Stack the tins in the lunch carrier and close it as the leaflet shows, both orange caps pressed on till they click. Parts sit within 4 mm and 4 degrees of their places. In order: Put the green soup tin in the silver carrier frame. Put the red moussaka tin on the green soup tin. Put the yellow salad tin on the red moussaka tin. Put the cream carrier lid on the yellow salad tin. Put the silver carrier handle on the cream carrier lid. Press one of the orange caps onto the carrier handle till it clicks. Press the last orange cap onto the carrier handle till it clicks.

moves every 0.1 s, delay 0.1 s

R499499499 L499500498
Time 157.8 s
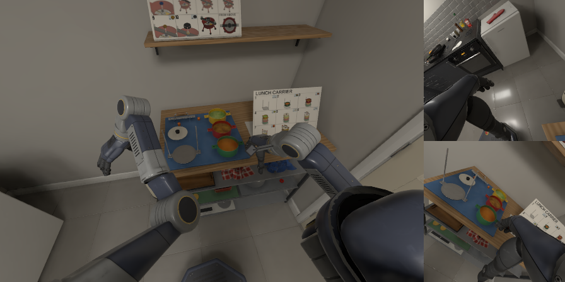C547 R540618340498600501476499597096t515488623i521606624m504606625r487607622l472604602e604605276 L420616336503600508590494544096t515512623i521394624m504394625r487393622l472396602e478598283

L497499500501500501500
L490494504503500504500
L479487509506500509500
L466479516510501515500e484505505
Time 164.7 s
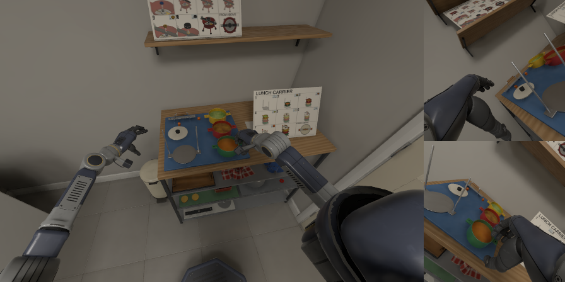C547 R532634369491597524471475592040t515518624i521573626m504573625r488573622l472575609e595614277 L416636378516580557478560423096t515512623i521394624m504394625r487393622l472396602e399614252

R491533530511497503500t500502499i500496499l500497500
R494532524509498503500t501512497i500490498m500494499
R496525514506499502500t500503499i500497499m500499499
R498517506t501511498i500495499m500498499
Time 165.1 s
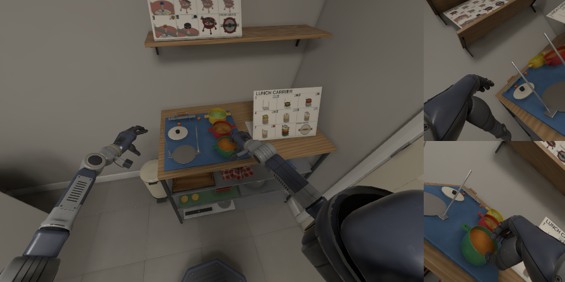C547 R528648383486591538469459586025t515526623i521565625m504568625r488568622l472570609e589620277 L416636378516580557478560423096t515512623i521394624m504394625r487393622l472396602e400614252

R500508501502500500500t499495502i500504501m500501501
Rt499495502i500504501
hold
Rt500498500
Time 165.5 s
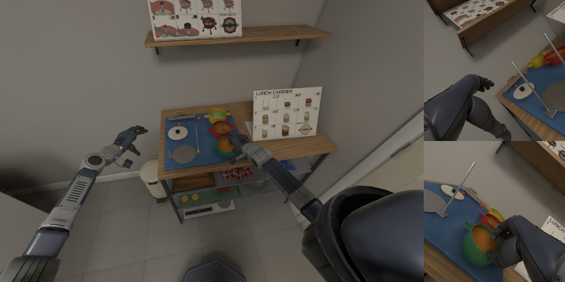C547 R528653385485590541468457584021t515530624i521564625m504567625r488568622l472570609e587621276 L416636378516580557478560423096t515512623i521394624m504394625r487393622l472396602e400614252

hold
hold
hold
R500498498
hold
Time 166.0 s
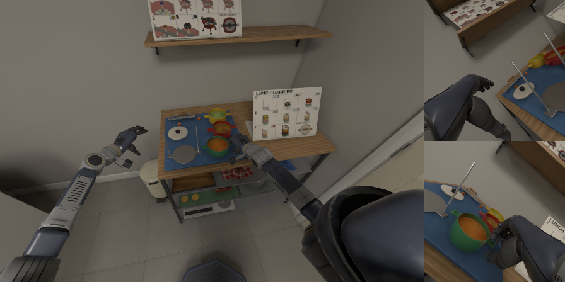C547 R528653385485590541468456584026t515526624i521567625m504567626r488568622l472570609e587621276 L416636378516580557478560423096t515512623i521394624m504394625r487393622l472396602e400614252

hold
R499499499
R494495499
R486491499500501500500
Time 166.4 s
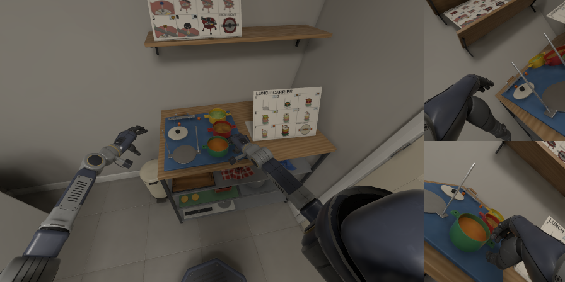C547 R527652385485590541468456584026t515526624i521567625m504567626r488568622l472570609e587622276 L416636378516580557478560423096t515512623i521394624m504394625r487393622l472396602e399614252

R474491498
R467495497500502500500
R474503497
R485509498
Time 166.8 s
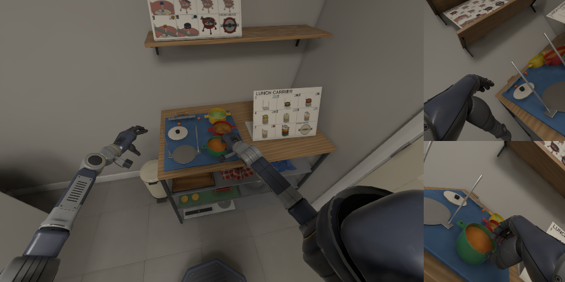C547 R516650384486590541470457585026t515526624i521567625m504567626r488568622l472570609e579625278 L416636378516580557478560423096t515512623i521394624m504394625r487393622l472396602e400614252

R494507499
R499502499
hold
hold
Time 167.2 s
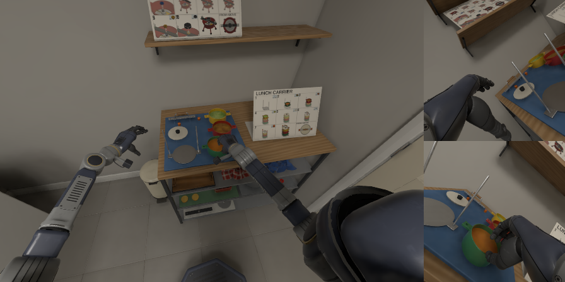C547 R513652384486590541471457585026t515526624i521567625m504567626r488568622l472570609e575627278 L416636378516580557478560423096t515512623i521394624m504394625r487393622l472396602e400614252

R501506499e501499501
R502513499e500500499
R502518499e497502497
R501520499
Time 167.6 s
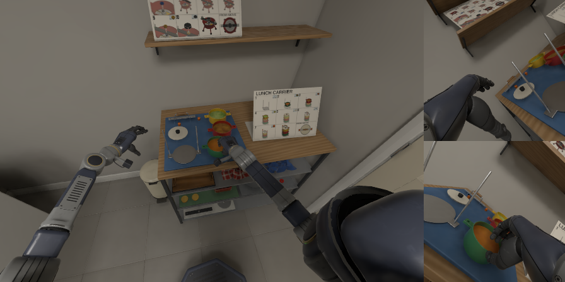C547 R514656384486590541471457585026t515526624i521567625m504567626r488568622l472570609e575627277 L416636378516580557478560423096t515512623i521394624m504394625r487393622l472396602e400614252

R501518499
R500514499
R500508499
hold
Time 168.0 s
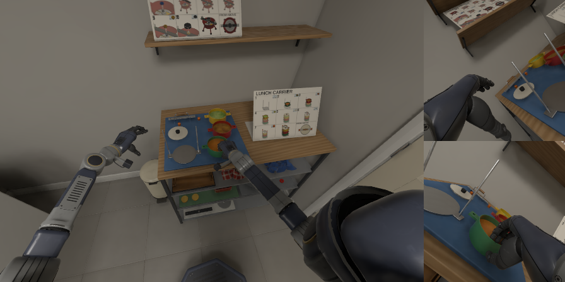C547 R514664384486590541470457585026t515526624i521567625m504567626r488568622l472570609e573629276 L416636378516580557478560423096t515512623i521394624m504394625r487393622l472396602e400614252

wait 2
Rt500505500i500496500m500494499r500495500l500495500
hold
Ri500495500m500495500r500494500l500494500
Rt500504500i500495500m500496500r500494500l500494500
